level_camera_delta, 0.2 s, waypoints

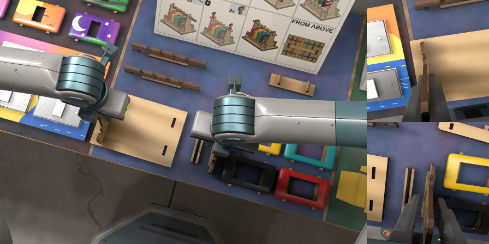R 96 938 150, 0 100 0, 96 0 -27, 30. L -159 941 218, 0 100 0, 96 0 -29, 6. Base. Camera 1001, 2 98 21, 100 -2 0

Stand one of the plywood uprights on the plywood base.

R501509500500500500500 L499506500500500500494 B500500500
